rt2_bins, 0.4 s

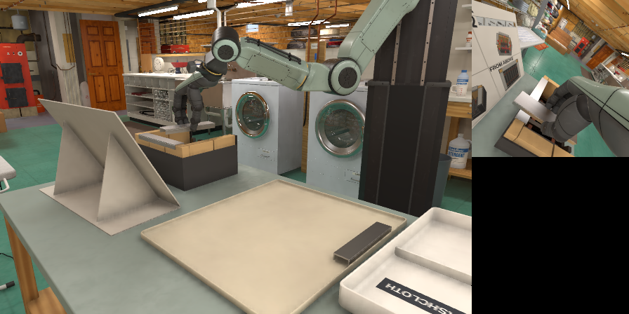R 452 -553 181, 1 -9 -100, -33 -94 8, 27, tips 19 34 149, 30 79 150, 8 79 150, -13 51 67. Base. Camera 1277 37 370, -85 -45 -28, -46 89 -2

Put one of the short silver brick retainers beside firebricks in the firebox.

0 78 50 134 120 126 131 229 128 128 128 128 128 128 128 128 128 128 128 128 128 128 128
